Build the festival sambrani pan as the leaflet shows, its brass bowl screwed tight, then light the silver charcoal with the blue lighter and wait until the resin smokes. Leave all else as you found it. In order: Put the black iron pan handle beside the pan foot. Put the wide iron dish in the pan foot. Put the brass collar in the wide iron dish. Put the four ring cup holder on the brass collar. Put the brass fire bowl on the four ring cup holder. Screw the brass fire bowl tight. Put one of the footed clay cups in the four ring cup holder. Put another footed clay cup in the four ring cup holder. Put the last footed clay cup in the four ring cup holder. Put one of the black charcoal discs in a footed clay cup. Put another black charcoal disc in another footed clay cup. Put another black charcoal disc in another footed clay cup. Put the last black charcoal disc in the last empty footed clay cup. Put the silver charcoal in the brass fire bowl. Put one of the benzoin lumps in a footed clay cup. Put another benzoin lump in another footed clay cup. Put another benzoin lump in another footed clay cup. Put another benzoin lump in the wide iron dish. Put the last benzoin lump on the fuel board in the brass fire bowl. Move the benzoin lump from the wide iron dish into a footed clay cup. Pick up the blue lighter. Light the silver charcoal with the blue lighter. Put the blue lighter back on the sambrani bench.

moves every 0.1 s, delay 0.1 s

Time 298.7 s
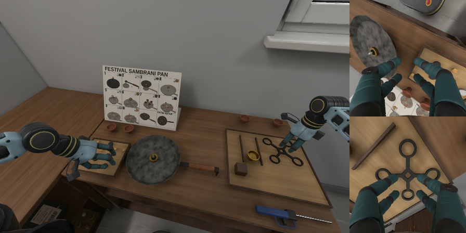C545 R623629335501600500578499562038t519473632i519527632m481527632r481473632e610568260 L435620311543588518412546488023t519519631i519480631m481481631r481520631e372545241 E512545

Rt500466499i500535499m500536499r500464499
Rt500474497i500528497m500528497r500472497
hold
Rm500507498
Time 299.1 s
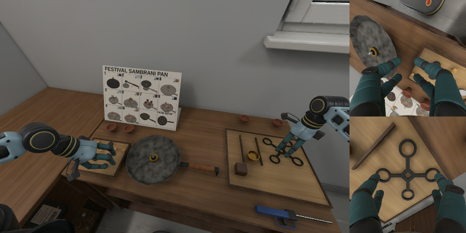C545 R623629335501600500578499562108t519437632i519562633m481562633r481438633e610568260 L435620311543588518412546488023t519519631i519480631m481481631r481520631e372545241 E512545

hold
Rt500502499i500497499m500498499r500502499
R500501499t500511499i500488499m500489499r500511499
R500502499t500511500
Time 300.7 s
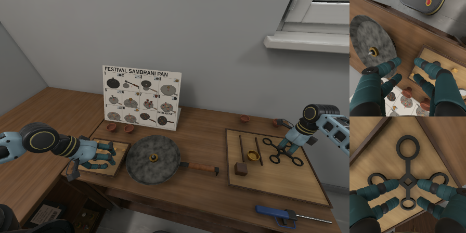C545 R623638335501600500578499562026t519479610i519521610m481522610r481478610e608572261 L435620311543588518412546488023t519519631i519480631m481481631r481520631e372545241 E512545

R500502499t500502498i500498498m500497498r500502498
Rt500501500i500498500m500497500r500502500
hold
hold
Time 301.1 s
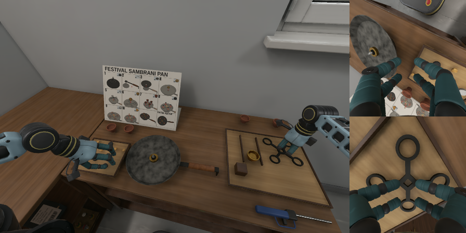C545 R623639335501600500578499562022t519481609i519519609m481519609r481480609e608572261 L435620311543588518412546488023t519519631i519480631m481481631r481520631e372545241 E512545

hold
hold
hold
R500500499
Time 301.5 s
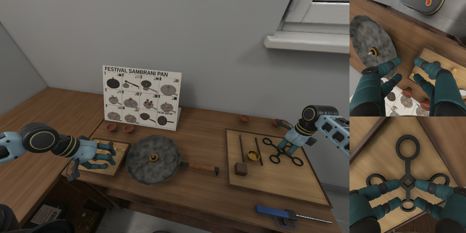C545 R623639335501600500578499562022t519481610i519519609m481519609r481480609e608572261 L435620311543588518412546488023t519519631i519480631m481481631r481520631e372545241 E512545

R499502499
R499504499
R500505499
R500506499
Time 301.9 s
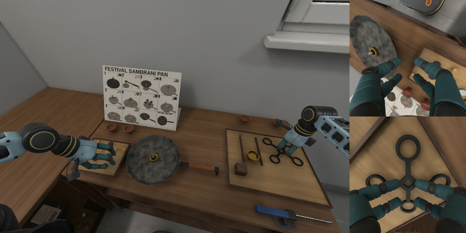C545 R623640335501600500578499562022t519481610i519519609m481519609r481480609e608573261 L435620311543588518412546488023t519519631i519480631m481481631r481520631e372545241 E512545

R500506499
R500506499
R500506499
R500506499
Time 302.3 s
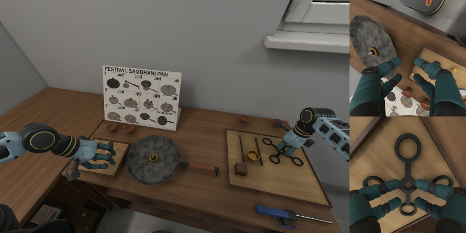C545 R623642335501600500578499562022t519481610i519519609m481519609r481480609e607573261 L435620311543588518412546488023t519519631i519480631m481481631r481520631e372545241 E512545

R500507499
R500507499
R500506499
R500506499
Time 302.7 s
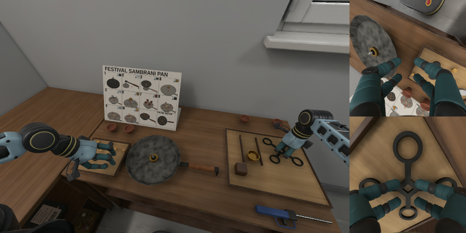C545 R623645335501600500578499562022t519481610i519519609m481519609r481480609e607574262 L435620311543588518412546488023t519519631i519480631m481481631r481520631e372545241 E512545

R500505499
R500505499
R500504499
hold
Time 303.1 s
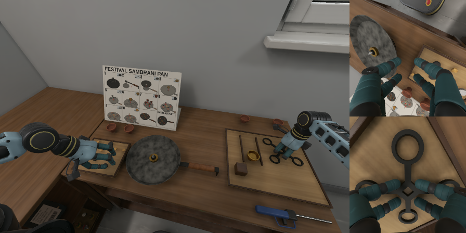C545 R623646335501600500578499562022t519481609i519519609m481519609r481481609e606575262 L435620311543588518412546488023t519519631i519480631m481481631r481520631e372545241 E512545

R500499499
Rt500499500
hold
hold
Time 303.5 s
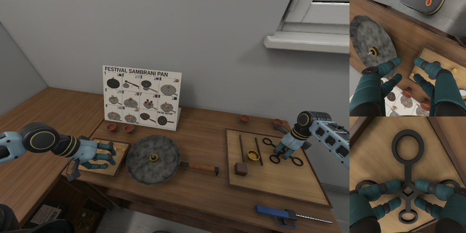C545 R623646336501600500578499562022t519481609i519519609m481519609r481481609e606575262 L435620312543588518412546488023t519519631i519480631m481481631r481520631e372545241 E512545

hold
hold
Rt500505500i500495500m500495500r500505500
R500500499
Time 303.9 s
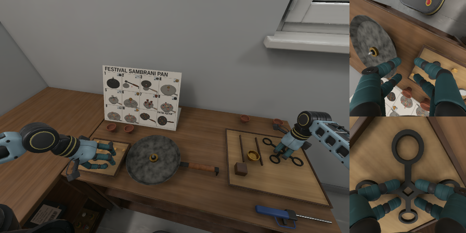C545 R623646335501600500578499562022t519481609i519519609m481519609r481481609e606575262 L435620311543588518412546488023t519519631i519480631m481481631r481520631e372545241 E512545

Rt500505500i500495500m500495500r500505500
Rt500505500i500499500m500495500r500505500
Rt499500500m500495500r500505500
Rt500499500m500500499r500505500
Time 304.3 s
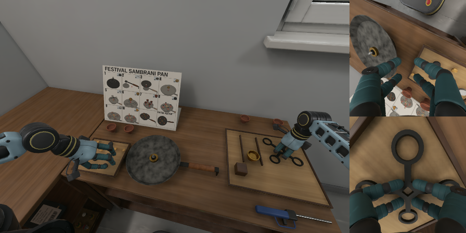C545 R623646335501600500578499562013t519486609i519515610m481513610r481487609e606575262 L435620311543588518412546488023t519519631i519480631m481481631r481520631e372545241 E512545

R500501499t500501499i500497498m500498498r500501499
Rt500504498i500495497m500496497r500502497
Rr500502497
hold
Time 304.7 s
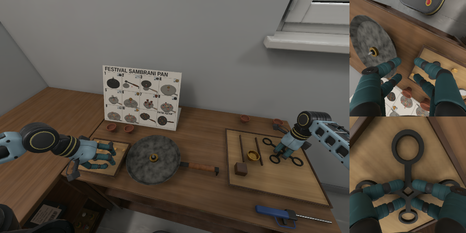C545 R623646336501600500578499562012t519487609i519514609m481513609r481488609e606575262 L435620311543588518412546488023t519519631i519480631m481481631r481520631e372545241 E512545

Ri500495497m500495497r500503498
Rt500504498r500504498
Ri500494496m500494496r500505497
hold
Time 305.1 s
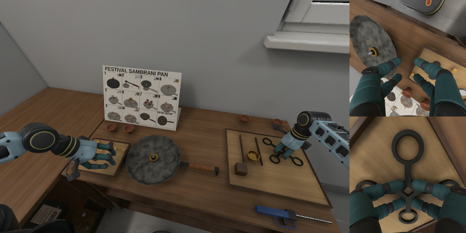C545 R623646336501600500578499562011t518487609i519514609m481513609r481488608e606575262 L435620311543588518412546488023t519519631i519480631m481481631r481520631e372545241 E512545

hold
hold
hold
hold
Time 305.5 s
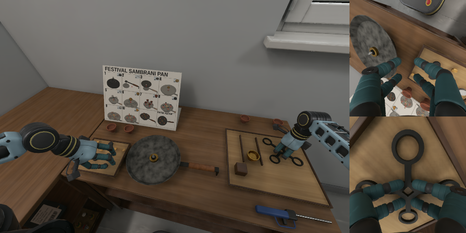C545 R623646336501600500578499562011t519487609i519514609m481513609r481488608e606575262 L435620311543588518412546488023t519519631i519480631m481481631r481520631e372545241 E512545

R500499499t500506496i500491494m500491494r500507495
R500497499r500508495
R500494499i500490494
R499490499t500507496
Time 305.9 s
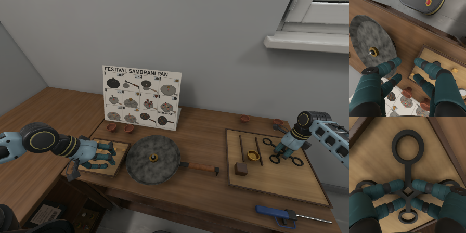C545 R623646335501600500578499562011t519487609i519514609m481513609r481488609e606575262 L435620311543588518412546488023t519519631i519480631m481481631r481520631e372545241 E512545

R499488499
R499487499
R500487499
R500487499
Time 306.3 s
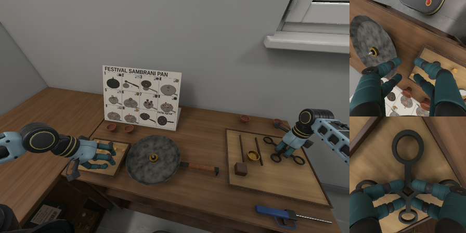C545 R623643335501600500578499562011t519487609i519514609m481513609r481488609e607574261 L435620311543588518412546488023t519519631i519480631m481481631r481520631e372545241 E512545

R500489499
R500491499
R500493498
hold
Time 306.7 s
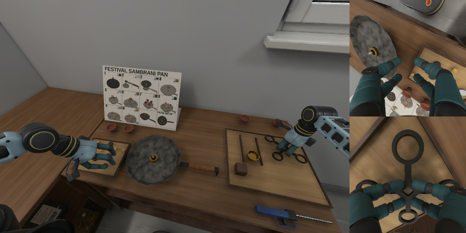C545 R623640335501600500578499562011t519487609i519514609m481513609r481488609e608573261 L435620311543588518412546488023t519519631i519480631m481481631r481520631e372545241 E512545

R499497499
hold
hold
hold
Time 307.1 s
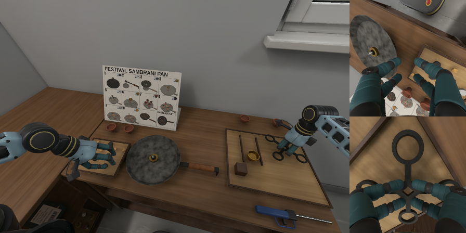C545 R623639335501600500578499562011t519487609i519514609m481513609r481488609e608572261 L435620311543588518412546488023t519519631i519480631m481481631r481520631e372545241 E512545

R498494498
R495489498
R492481497
R488474496
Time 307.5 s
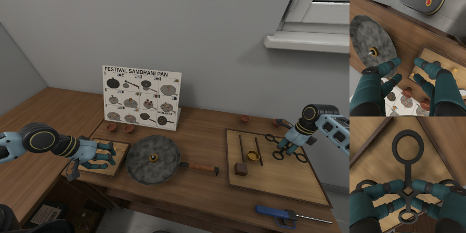C545 R622636335501600500578499562011t519487609i519514609m481513609r481488609e609572259 L435620311543588518412546488023t519519631i519480631m481481631r481520631e372545241 E512545

R482466495
R475462495
R465465494
R456472494
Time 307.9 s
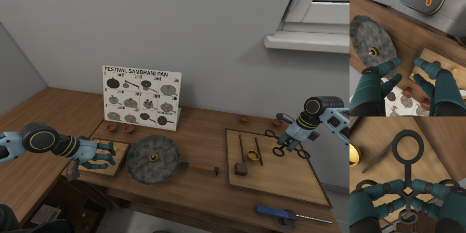C545 R616627334501600500578499562011t519487609i519514609m481513609r481488609e611569257 L435620311543588518412546488023t519519631i519480631m481481631r481520631e372545241 E512545

R449482494499501501500e500496501
R445490494
R443495494
R443498494
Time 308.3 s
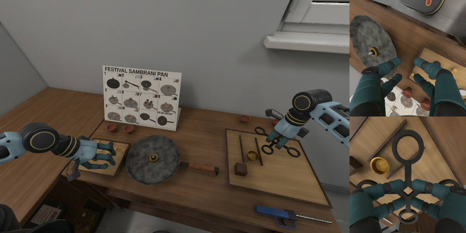C545 R600621332501600500579499562011t519487609i519514609m481513609r481488609e612568257 L435620311543588518412546488023t519519631i519480631m481481631r481520631e372545241 E512545

R443499493
R443499493
R443499493500501501500
R444499493e487504516
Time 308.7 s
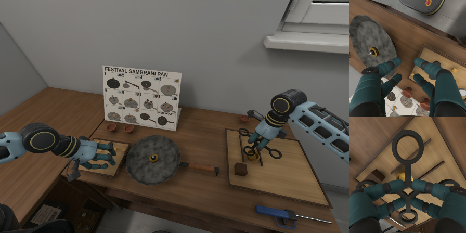C545 R581621331501600500579499562011t519487609i519514609m481513609r481488609e610570259 L435620311543588518412546488023t519519631i519480631m481481631r481520631e372545241 E512545

R444499493
R443498493
R443499493
R443499493
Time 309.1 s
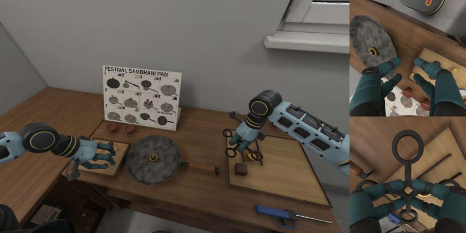C545 R562621329501600500579499561011t519487609i519514609m481513609r481488609e605572265 L435620311543588518412546488023t519519631i519480631m481481631r481520631e372545241 E512545

R444498493500501500500
R444498493
R444498494
R444498494e469502522
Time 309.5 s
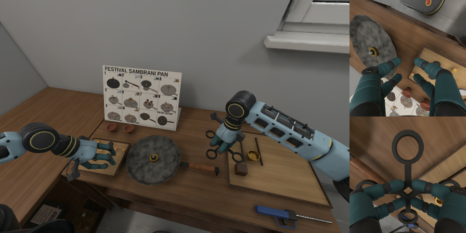C545 R542621327501600500580499560011t519487609i519514609m481513609r481489609e595574273 L435620311543588518412546488023t519519631i519480631m481481631r481520631e372545241 E512545

R444499493e467501521
R444499493
R444499493
R444499493
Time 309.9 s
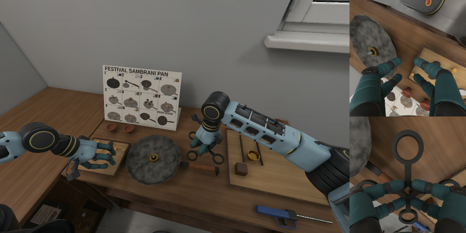C545 R530617325502600499581499559011t519487609i519514609m481513609r481489609e590571278 L439616313544588518412546489023t519519631i519480631m481481631r481520631e375542243 E512545

R444499493501501501500
R444499493
R444499493
R445499493
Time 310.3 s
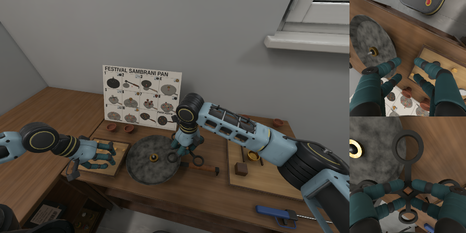C545 R509617323501600500581499558011t519487609i519514609m481513609r481489609e573572284 L439616313544588518412546489023t519519631i519480631m481481631r481520631e375542243 E512545

R446498494e453494507
R447498494e453492505
R451498495
R456498495501501501500
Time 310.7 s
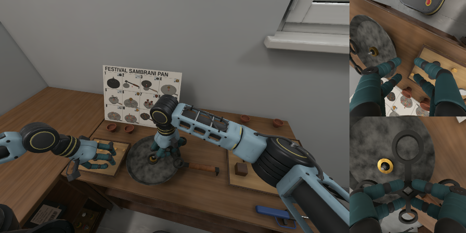C545 R487621321501600499581499559011t519487609i519514609m481513609r481489609e553574287 L435620311543588518412546488023t519519631i519480631m481481631r481520631e372545241 E512545

R465502495
R474507496
R485513497
R493515499
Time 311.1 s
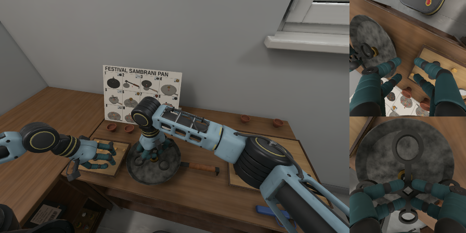C545 R477623321501600500581499558011t519487609i519514609m481513609r481489609e545573286 L435620311543588518412546488023t519519631i519480631m481481631r481520631e372545241 E512545

R498513499500500500500
R500509499
hold
hold
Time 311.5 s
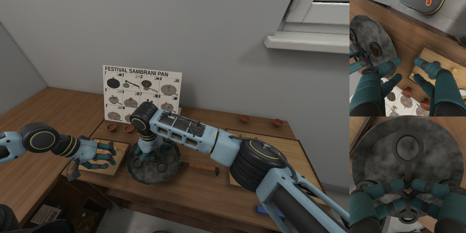C545 R476627320501600499581499559011t519487609i519514609m481513609r481489609e543575285 L435620311543588518412546488023t519519631i519480631m481481631r481520631e372545241 E512545

hold
hold
hold
Rt500507495i499490493m499491494r499507496
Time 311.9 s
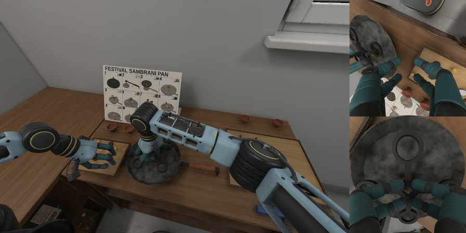C545 R476627321501600500581499559011t519487609i519514609m481513609r481489609e543575285 L435620311543588518412546488023t519519631i519480631m481481631r481520631e372545241 E512545

R502499498
hold
hold
hold
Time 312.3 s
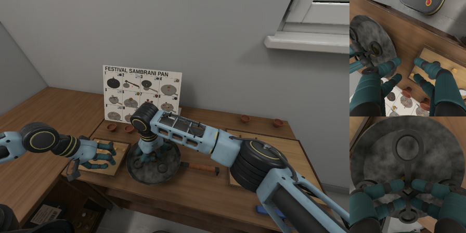C545 R476627320501600500581499559011t519487609i519514609m481513609r481489609e543575285 L435620311544588518412546488023t519519631i519480631m481481631r481520631e372545241 E512545

hold
hold
R500499499
R500501499
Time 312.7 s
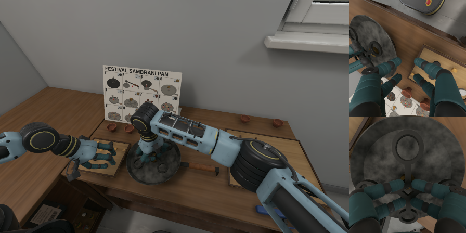C545 R476627320501600500581499559011t519487609i519514609m481513609r481489609e543575285 L435620311543588518412546488023t519519631i519480631m481481631r481520631e372545241 E512545

R500502499
R501503498
R501504498
R501505498
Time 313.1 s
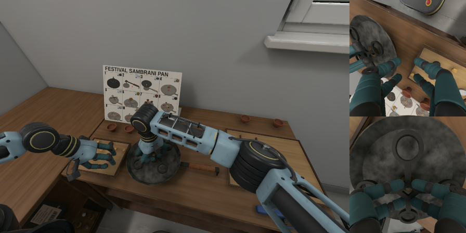C545 R476629320501600499581499559011t519487609i519514609m481513609r481489609e543576285 L435620311543588518412546488023t519519631i519480631m481481631r481520631e372545241 E512545

R500505499
R500504499
R500504499
R501505499
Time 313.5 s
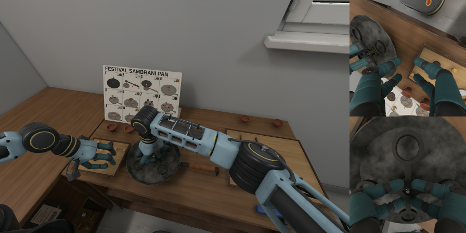C545 R476630320501600499581499559011t519487609i519514609m481513609r481489609e543576285 L435620311543588518412546488023t519519631i519480631m481481631r481520631e372545241 E512545

R501505499
R501505499
R501504499
R501504499
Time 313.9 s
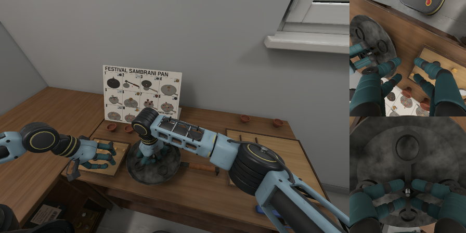C545 R476633320501600499581499559011t519487609i519514609m481513609r481489609e543577284 L435620311543588518412546488023t519519631i519480631m481481631r481520631e372545241 E512545

R501503499
R501502498
R501502499
R501499499
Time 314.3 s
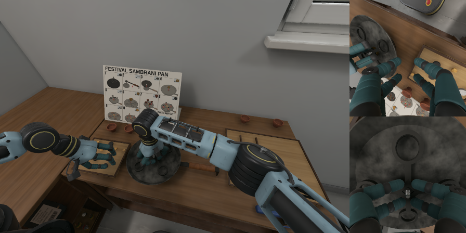C545 R476633320501600500581499559011t519487609i519514609m481513609r481489609e543578284 L435620311543588518412546488023t519519631i519480631m481481631r481520631e372545241 E512545

hold
Ri499490493m499491494r499507495
hold
hold
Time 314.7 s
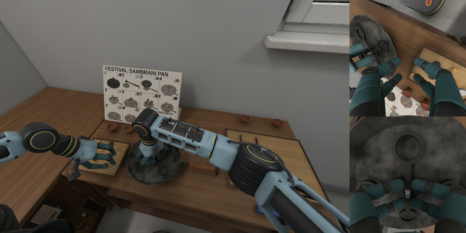C545 R476633320501600500581499559011t519487609i519514609m481513609r481489609e543578284 L435620311544588518412546488023t519519631i519480631m481481631r481520631e372545241 E512545

hold
Rt500505497i499494496m499494496r499505497
Rt500501499i500498499m500498499r500501499
Rt500498500i500502500m500502500r500498500
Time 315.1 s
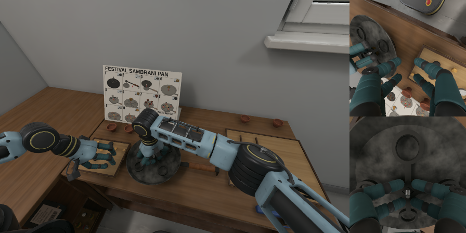C545 R476633320501600500581499559011t519487609i519514609m481513609r481489609e543578284 L435620311544588518412546488023t519519631i519480631m481481631r481520631e372545241 E512545

Rt500496500i500504500m500504500r500496500
Rt500494500i500506500m500507500r500493500
Rr500493500
Ri500502500m500503500r500496500
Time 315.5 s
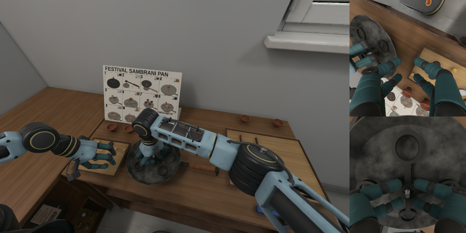C545 R476633320501600500581499559021t519481609i519519609m481518609r481483609e543578284 L435620311543588518412546488023t519519631i519480631m481481631r481520631e372545241 E512545

hold
R501497498
R501491498500498500500
R502481499500497500500
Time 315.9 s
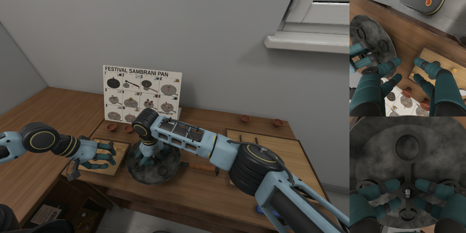C545 R476633320501600500581499559023t518480609i519519609m481519609r481481609e543578284 L435620311543588518412546488023t519519631i519480631m481481631r481520631e372545241 E512545

R506469499500495500500
R512464500500492500500
R518471500500486500500
R523481501500481500500
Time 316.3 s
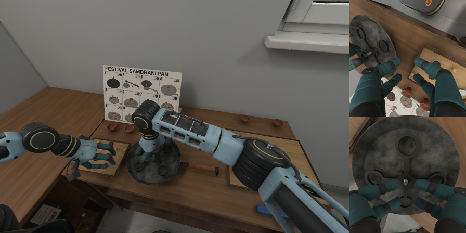C545 R478624321501600500577499564023t518480609i519519609m481519609r481481609e545575285 L435620311544588518412546488023t519519631i519480631m481481631r481520631e372545241 E512545

R530490501500477500500
R535494501500476500500
R538496501500476500500
R540497501500476500500e535496500
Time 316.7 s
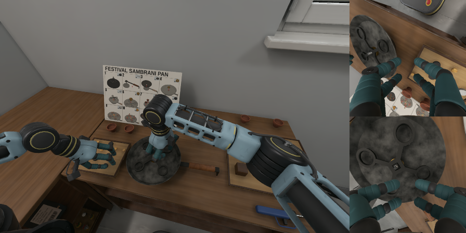C545 R488620321500600501558499581023t518480609i519519609m481519609r481481609e554574287 L435620311544588518412546488023t519519631i519480631m481481631r481520631e372545241 E512545

R540497501500476499500
R541497501499475499500
R541497501499475499500
R541497501499476500500
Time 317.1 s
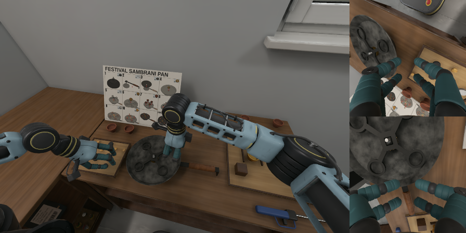C545 R502619322501600501530499595023t518480609i519519609m481519609r481481609e569573286 L435620311544588518412546488023t519519631i519480631m481481631r481520631e372545241 E512545

R541497501499476500500
R540497501500476500500
R540497501500476499500
R539497501500476499500
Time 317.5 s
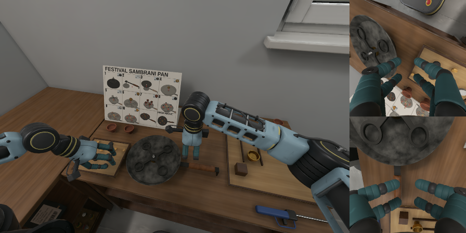C545 R513619323500600501506499600023t519480609i519519609m481519609r481481609e577572284 L435620311544588518412546488023t519519631i519480631m481481631r481520631e372545241 E512545

R539497501500476500500
R540498501499476500500
R540499501499476500500
R540501501500475499500
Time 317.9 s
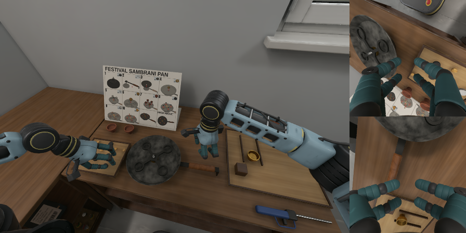C545 R526618324500600501478499598023t519480609i519519609m481519609r481481609e587571280 L435620311544588518412546488023t519519631i519480631m481481631r481520631e372545241 E512545

R540502501500475499500
R540503501500476499500e525493484
R541504501500476500500
R541505501500476500500
